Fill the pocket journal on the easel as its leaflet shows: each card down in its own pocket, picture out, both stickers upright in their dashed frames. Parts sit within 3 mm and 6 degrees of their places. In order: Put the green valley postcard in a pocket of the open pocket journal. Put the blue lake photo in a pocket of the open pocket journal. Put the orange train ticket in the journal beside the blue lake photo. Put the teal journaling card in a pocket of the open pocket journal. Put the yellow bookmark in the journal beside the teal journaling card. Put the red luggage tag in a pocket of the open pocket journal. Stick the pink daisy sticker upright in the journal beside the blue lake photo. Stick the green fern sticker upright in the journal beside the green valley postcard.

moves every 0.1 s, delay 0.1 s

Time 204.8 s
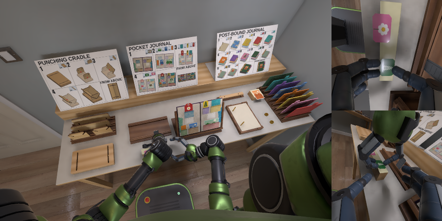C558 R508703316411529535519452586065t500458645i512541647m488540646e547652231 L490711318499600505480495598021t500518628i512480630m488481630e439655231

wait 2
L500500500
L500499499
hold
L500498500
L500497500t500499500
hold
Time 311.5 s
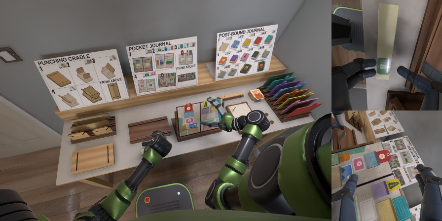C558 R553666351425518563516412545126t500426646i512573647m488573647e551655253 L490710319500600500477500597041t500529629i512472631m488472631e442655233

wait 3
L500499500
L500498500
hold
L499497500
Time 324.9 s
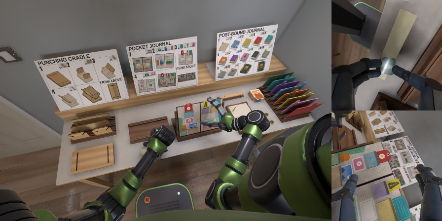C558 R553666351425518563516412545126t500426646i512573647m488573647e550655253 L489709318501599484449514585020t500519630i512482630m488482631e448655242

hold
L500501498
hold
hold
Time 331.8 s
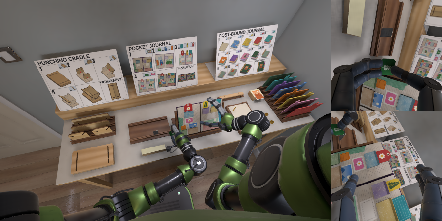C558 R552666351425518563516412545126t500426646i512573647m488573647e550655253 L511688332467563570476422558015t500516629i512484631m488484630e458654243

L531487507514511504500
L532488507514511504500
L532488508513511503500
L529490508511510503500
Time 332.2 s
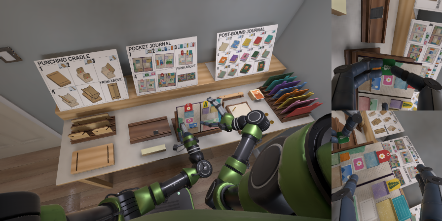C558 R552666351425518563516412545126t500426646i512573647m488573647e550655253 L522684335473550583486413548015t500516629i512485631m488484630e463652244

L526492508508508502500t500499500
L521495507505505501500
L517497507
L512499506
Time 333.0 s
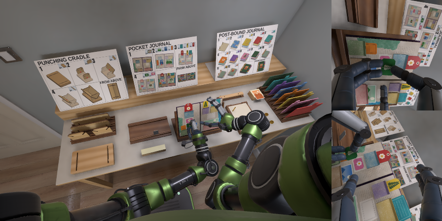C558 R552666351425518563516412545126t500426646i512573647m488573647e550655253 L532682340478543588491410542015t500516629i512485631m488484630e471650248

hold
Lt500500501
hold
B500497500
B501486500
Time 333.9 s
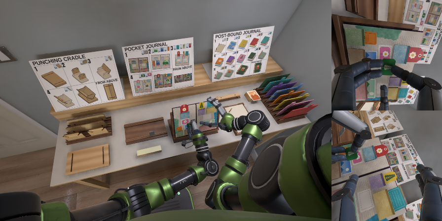C558 R563669348424519563516412545126t500426646i512573647m488573647e565659251 L543685337479543588490410542015t500516629i512485631m488485630e485653246

B503454500
B502462501
B501474501
B501488500
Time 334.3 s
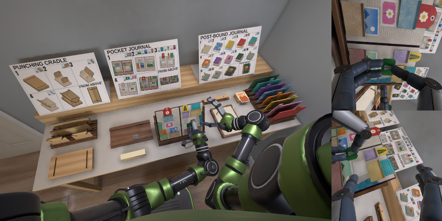C558 R560668350425518564517412545126t500426646i512573647m488573647e556656251 L540683339480543588492410542015t500516629i512485631m488485630e476651247

hold
hold
hold
hold
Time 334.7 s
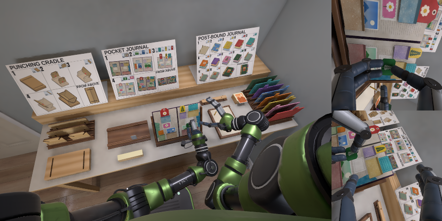C558 R552667351424519563516412545126t500426646i512573647m488573647e551656253 L532683340478543588490410542015t500516629i512485631m488485630e471651248

hold
hold
hold
hold
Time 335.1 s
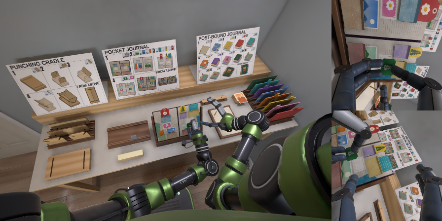C558 R554667352424518563516412545126t500426646i512573647m488573647e552656253 L534683341478543588491410542015t500516629i512485631m488485630e472651248

hold
hold
hold
hold
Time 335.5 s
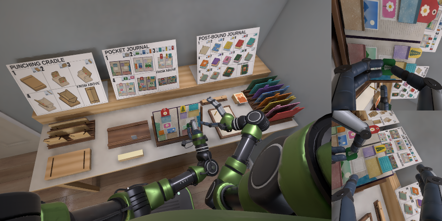C558 R551670352423518561515412545126t500426646i512573647m488573647e551660254 L531686341477543587490410542015t500516629i512485631m488485630e472654247

R498499499 L500500500
R496499499 L499500501
R494499500 L500502503
R494499501 L501502504
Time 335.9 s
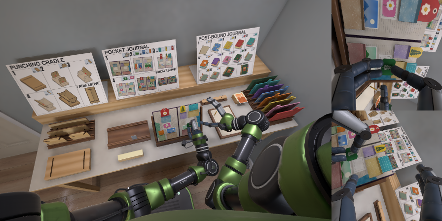C558 R553667352424518563516412545126t500426646i512573647m488573647e552656253 L533683341478543588491410542015t500516629i512485631m488485630e473651248

R494500501 L502503505
R494500502 L502503506
R493500502 L502504507
R492500502 L502503507
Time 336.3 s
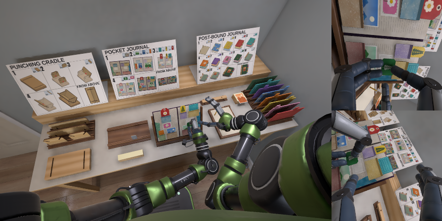C558 R549671353423518561515412545126t500426646i512573647m488573647e551660254 L532688343477543587490410542015t500516629i512485631m488485630e474653249

R492500501 L501504507
R492500501 L501505507
R492500501 L500505507
R492500501 L500504507
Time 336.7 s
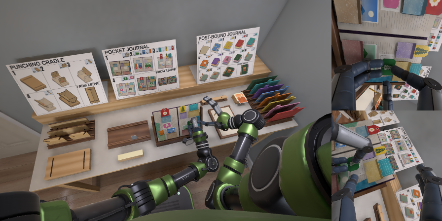C558 R546671354423518561515412545126t500426646i512573647m488573647e551660253 L533689346477543587490410542015t500516629i512485631m488485630e476652251

R493501500 L499504507
R493501500 L499504506
R494501500 L499503504
L499502503
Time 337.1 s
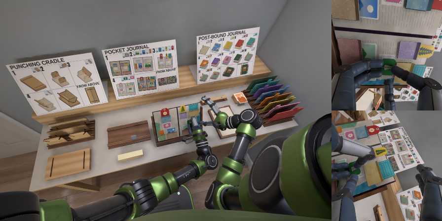C558 R544671354423518561515412545126t500426646i512573647m488573647e550660253 L533691349477543587490410542015t500516629i512485631m488485630e478651253

hold
hold
hold
hold
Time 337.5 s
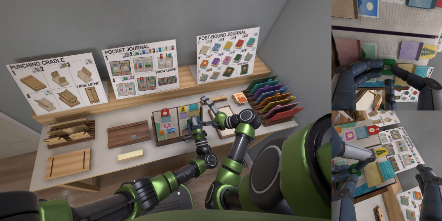C558 R544672355423518561515412545126t500426646i512573647m488573647e550660252 L532692349477543587490410542015t500516629i512485631m488485630e478651253

R498499499
R497500499
R497500500 L499500500
R496501500
R496501500 L498500501
R496501501 L498500501
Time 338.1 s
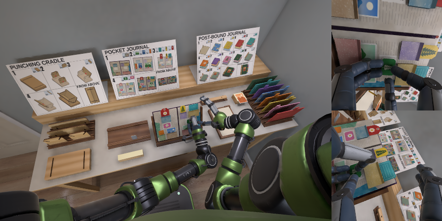C558 R543672355423518561515412545126t500426646i512573647m488573647e550660252 L532692350477543587490410542015t500516629i512485631m488485630e478651253

R496501501
R496501501 L498500501
R496500500
R496500500
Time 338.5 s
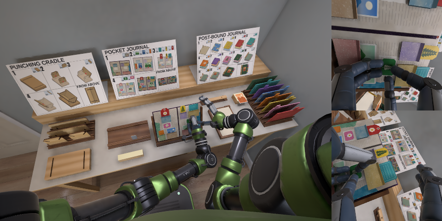C558 R542673356423518561515412545126t500426646i512573647m488573647e550660252 L532692350477543587490410542015t500516629i512485631m488485630e478650254

R496500500
hold
hold
R498500499
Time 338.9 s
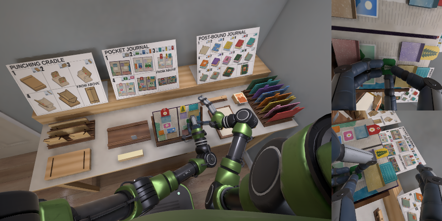C558 R541673356423518561515412545126t500426646i512573647m488573647e550660252 L532692350477543587490410542015t500516629i512485631m488485630e478650254

hold
hold
R499499499
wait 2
R499499500
R499500501
R499500502
R499500502
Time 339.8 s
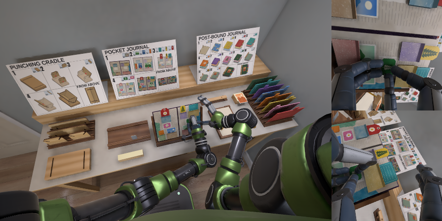C558 R541673356423518561515412545126t500426646i512573647m488573647e550660252 L532692350477543587490410542015t500516629i512485631m488485630e478650254

R499500501
R499501500
R499501500
hold
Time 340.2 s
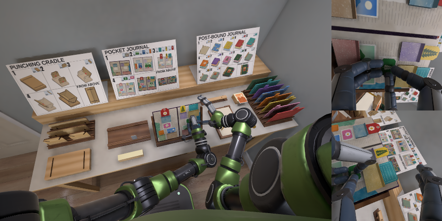C558 R541673357423518561515412545126t500426646i512573647m488573647e551660253 L532692350477543587490410542015t500516629i512485631m488485630e478650254

R499500501
hold
Lt500499500
hold
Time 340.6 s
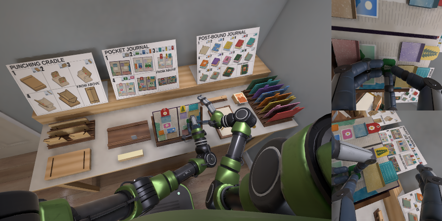C558 R541674357423519561515412546126t500426646i512573647m488573647e551660253 L532692350477543587490410542015t500517629i512485631m488484631e478650254

hold
hold
R499500501
L500499498t500501500i500499500m500500499
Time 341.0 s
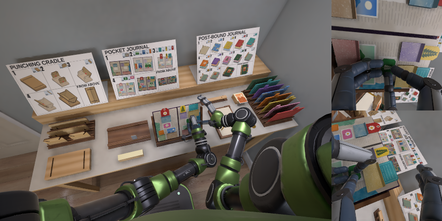C558 R541674358423519561515412546126t500426646i512573647m488573647e551660254 L532692351477543587490410542015t500516630i512485631m488484631e478650254

Lt500503500i500497500m500498500
R499501502 Lt500504500i500496500m500497500
Li500496500m500497500
L499499499m500497499
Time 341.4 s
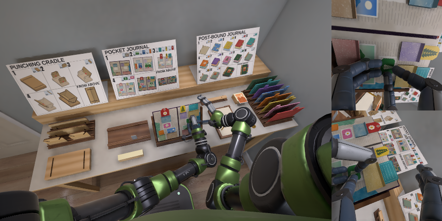C558 R541674358423519561515413547126t500425645i512573647m488573647e551660254 L532692350477543587490410542022t500520630i512481631m488482631e478650254

Li500499500m500497499
hold
Rt500502501
Rt500503501
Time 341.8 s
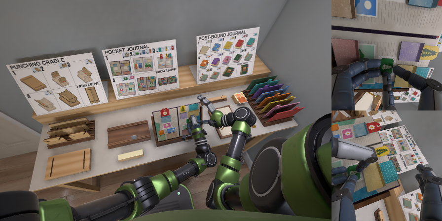C558 R541674358423519561515413547126t500424645i512573647m488573647e551660254 L532692351477543587490410542023t500521630i512480631m488481631e478650254

hold
hold
R498499501t500504502 L500499498
L500498497
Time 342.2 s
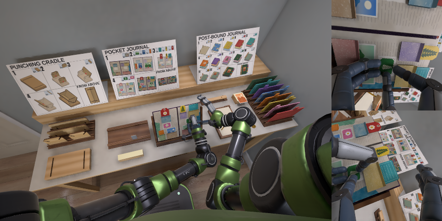C558 R540674358423520561515413547126t500424645i512573647m488573647e551660254 L532692351477543587490410542023t500521630i512480630m488481631e478650254

R498498502
Rt500505502 L500498496
L500499496
L500500496m500501500
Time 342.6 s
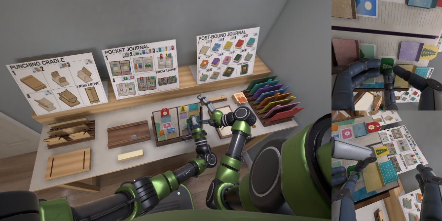C558 R540674358423520561515413547126t500425645i512573647m488573647e551660254 L532692350477543587490410542024t500521630i512480631m488479630e478651253

hold
L500501498t500502500i500498500m500499500
hold
Rt500505502 L499501498
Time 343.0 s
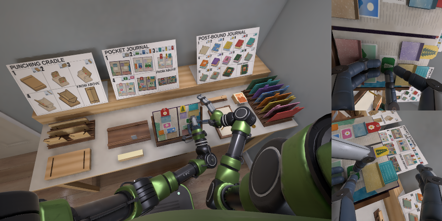C558 R540674358423520561515413547126t500425645i512573647m488573647e551660255 L532692350477543587490410542026t500522630i512479631m488479630e478651254

L499501499
hold
Rt500506502
hold
hold
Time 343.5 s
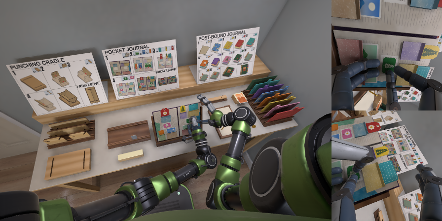C558 R540674358423520561515413547126t500426645i512573647m488573647e551660255 L532692349477543587490410542027t500522630i512479631m488479630e478651254

hold
R499499501 L500499499
R499499500 L500499498
R500499498 L500498497
R500498497 L500497496
R500497496 L500496495
R501496495 L500495494t500501500i500499500m500499500
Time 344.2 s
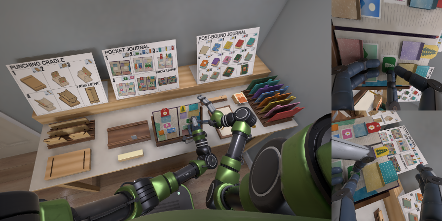C558 R541673358423519561515412546126t500430647i512573647m488573647e551660254 L533692348477543587490410542027t500522630i512479631m488479630e478651253

R504495494t500501500 L499494492
R507495492t500497499 L498494491t500503500i500497500m500497500
R509494492t500496499 L497494491
R511495493t500496499 L497494491t500504500i500496500m500496500
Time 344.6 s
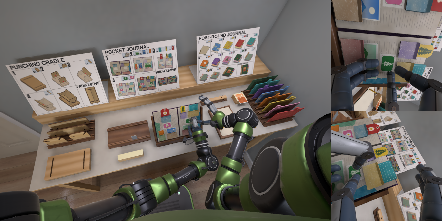C558 R543672356423519561515412545126t500428646i512573647m488573647e550660253 L533690346477543587490410542032t500525630i512476631m488476631e476652251

R512495494 L496494490
R512496494 L496493490t500503500i500496500m500496500
R512496494 L495493490t500503500
R512497494 L495494491t500504500i500497500m500496500
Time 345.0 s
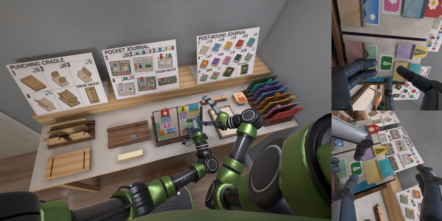C558 R547671354423518561515412545126t500426646i512573647m488573647e551660253 L532688343477543587490410542039t500529630i512472631m488472631e474653249

R512497493 L494494490i500497500
R512498493 L494494490
R508498495
hold
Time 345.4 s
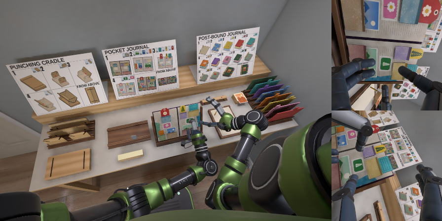C558 R551670352423518561515412545126t500426646i512573647m488573647e551660254 L530687340477543587490410542045t500532630i512470631m488470631e471655247

R501499498
hold
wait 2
R501497500501500499500 L495498496
R503495501502500499500 L491498494
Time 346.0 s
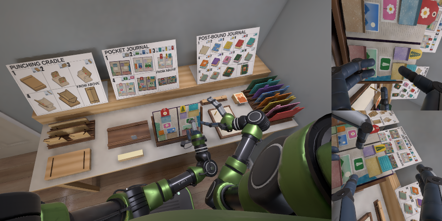C558 R552670352423518561515412545126t500426646i512573647m488573647e551660254 L530687340477543587490410542045t500532630i512469631m488470631e470655247

R508491504504501498500 L486497491
R512488506506501497500 L482497489
R517485507508502496500 L478496487
R519483508509502495500 L476495485t500504503i500496503m500496503
